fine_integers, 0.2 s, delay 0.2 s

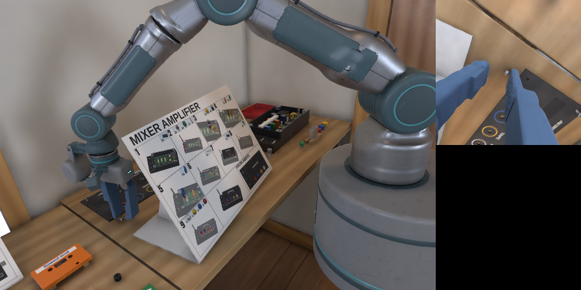R 546 396 827, 0 0 -100, 96 29 0, 30. Base. Camera -46 691 1282, 58 -69 -43, -78 -62 -7
54566,39629,82727,-18743,-25197,40,2962,0,0,0

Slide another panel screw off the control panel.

54915,39805,84241,-18742,-25200,29,2962,-3,-1,-2
